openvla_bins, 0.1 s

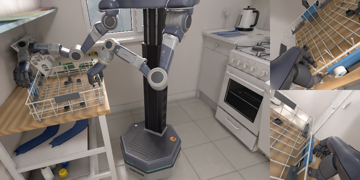R -603 -32 953, 14 95 27, 19 24 -95, 37, tips 15 20 124, 21 73 125, 4 72 125, -12 72 122, -28 75 109. L -218 -32 945, 6 86 50, 94 -21 26, 10, tips 15 -29 125, 15 -64 125, 6 -43 75, -10 -40 66, -21 -39 59. Base. Camera 1328, -6 -86 -50

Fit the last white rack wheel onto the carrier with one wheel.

128 128 128 128 127 127 97 128 128 128 128 128 128 128 128 128 128 128 128 128 128 128 128 128 128 128 128 128 24 128 128 128 128 128 128 128 128 128 128 128 128 128 128 128 128 128 128
